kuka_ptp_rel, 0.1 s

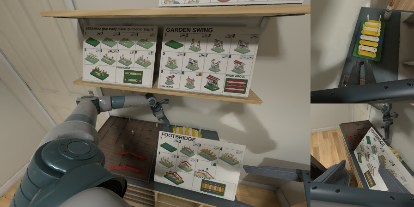R joints 53 44 -41 142 -87 78 -3, 393 -60 344, -1 71 -71, 100 1 0, 113. L joints 47 66 -59 102 -103 55 -11, 628 388 122, 37 -32 -87, -65 -76 0, 12. Torso joints 821. Base. Head 42 36. Camera 120 60 742, 60 54 -59, 67 -74 0

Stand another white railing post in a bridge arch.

L: PTP_REL {A1 1.29, A2 -2.70, A3 -0.25, A4 -0.93, A5 -0.83, A6 1.49, A7 0.59}
L: GRIP(10.0)
